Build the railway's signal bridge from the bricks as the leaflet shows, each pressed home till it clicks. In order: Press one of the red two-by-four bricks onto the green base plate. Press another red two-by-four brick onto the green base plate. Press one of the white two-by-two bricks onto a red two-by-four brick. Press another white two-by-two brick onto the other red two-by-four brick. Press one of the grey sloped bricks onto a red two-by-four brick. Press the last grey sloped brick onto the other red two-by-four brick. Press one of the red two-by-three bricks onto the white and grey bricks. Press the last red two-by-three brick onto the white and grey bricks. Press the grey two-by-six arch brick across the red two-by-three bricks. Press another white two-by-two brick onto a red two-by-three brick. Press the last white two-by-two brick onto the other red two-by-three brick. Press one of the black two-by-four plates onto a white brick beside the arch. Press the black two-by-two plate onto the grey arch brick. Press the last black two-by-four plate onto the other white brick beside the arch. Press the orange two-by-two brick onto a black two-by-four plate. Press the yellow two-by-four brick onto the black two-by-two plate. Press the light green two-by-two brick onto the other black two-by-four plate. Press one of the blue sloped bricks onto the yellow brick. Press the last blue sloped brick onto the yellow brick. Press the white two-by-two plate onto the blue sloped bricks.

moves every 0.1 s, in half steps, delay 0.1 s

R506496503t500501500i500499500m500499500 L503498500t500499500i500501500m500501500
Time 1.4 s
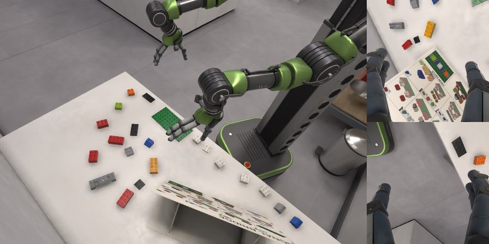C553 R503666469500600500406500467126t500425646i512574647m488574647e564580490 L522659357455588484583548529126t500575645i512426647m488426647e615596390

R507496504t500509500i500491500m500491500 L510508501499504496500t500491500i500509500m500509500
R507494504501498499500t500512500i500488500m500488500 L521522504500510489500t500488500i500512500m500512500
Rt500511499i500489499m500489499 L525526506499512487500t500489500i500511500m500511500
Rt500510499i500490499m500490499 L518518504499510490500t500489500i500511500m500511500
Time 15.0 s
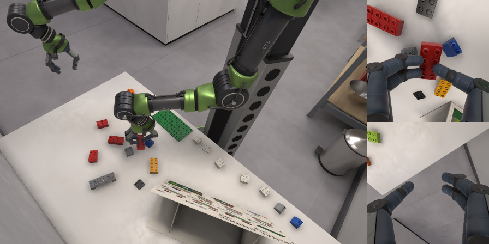C553 R393666439501600501406501466046t500467646i512531646m488531646e453578459 L479701382486599498594514530015t500516629i512485631m488484631e554621380

L565498636510454487500
L572502634508456486500
L574506630507458484500
L569514623506460486500
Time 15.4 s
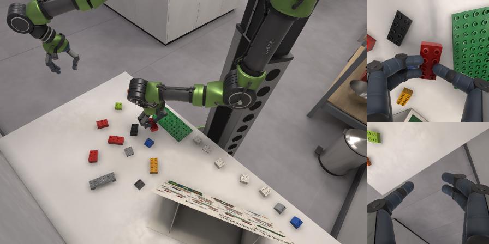C553 R393666439501600501406501466046t500467646i512531646m488531646e453578459 L490701405494600498584506554015t500516629i512485631m488484631e561621380

L561524612504462487500
L544534586503470492500
L528538559501478496500
L514528531
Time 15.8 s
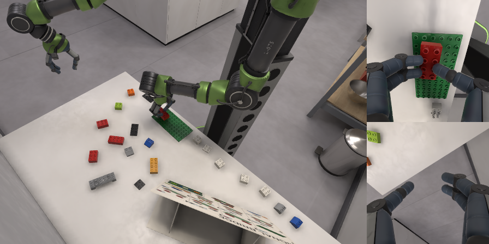C553 R393666439501600501406501466046t500467646i512531646m488531646e453578459 L499706421500600498572501569015t500516629i512485631m488484631e562621380

L508514514503494500500
hold
hold
hold
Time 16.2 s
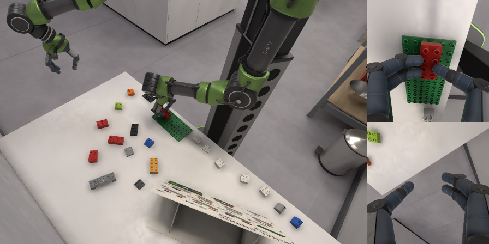C553 R393666439501600501406501466046t500467646i512531646m488531646e453578459 L499708422500600499571501571015t500516629i512485631m488484631e562621380

L497500500501498501500
L496502501501496504500
L496502501
L499504501
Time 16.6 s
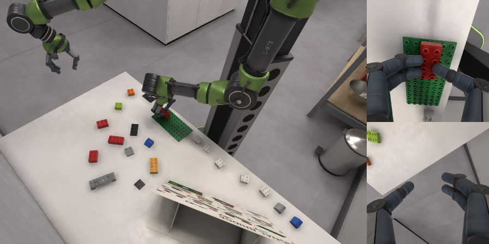C553 R393666439501600501406501466046t500467646i512531646m488531646e453578459 L499708423499600500569501572015t500516629i512485631m488484631e563621380

L500506500
L501508499
L503506500
hold
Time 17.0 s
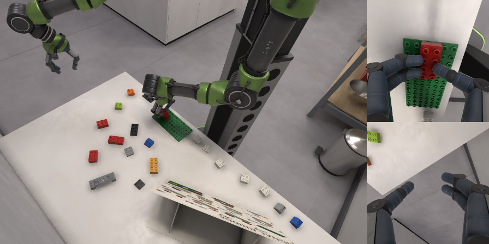C553 R393666439501600501406501466046t500467646i512531646m488531646e453578459 L498709423498600500569501572015t500516629i512484631m488484631e562621381

hold
L503512500
L503520500
L503526500
L503532500
L501528499i500508496m500509496
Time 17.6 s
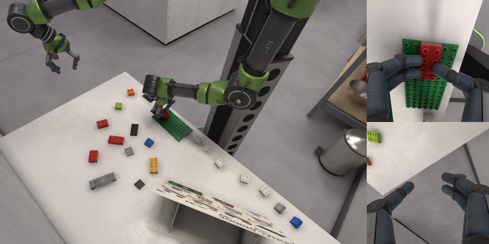C553 R394665439501600501406501466046t500467646i512531646m488531646e453578459 L499710423498600500569501572015t500515628i512484630m488484631e561621381

hold
hold
hold
L501512499t500496499i500505499m500505499
L503502500t500500501i500501500m500501500
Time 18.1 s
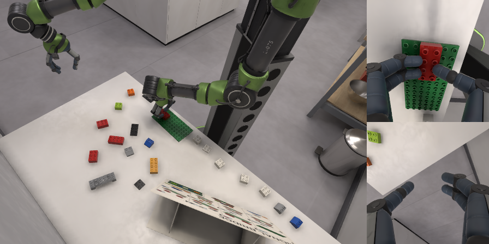C553 R394665439501600501406501466046t500467646i512531646m488531646e453578459 L498711423498600500569501572015t500516626i512484629m488483629e561621381

L503498500t500501500i500499500m500499500
L503494500t500503500i500497500m500497500
L503492500t500504500i500495500m500495500
L501486499t500509501i500491501m500491501
